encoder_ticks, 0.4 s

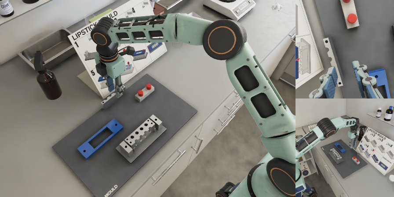R joints 11 55 41 66 -35 71 -66, 645 110 1017, -1 0 -100, -100 -8 1, 34. Torso joints 426. Base. Camera 118 411 1785, 43 -39 -81, -67 -75 0
2171,2676,2518,2795,1652,2858,1297,34,426,0,0,2048

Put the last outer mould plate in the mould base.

2145,2737,2499,2714,1637,2863,1267,34,426,0,0,2048
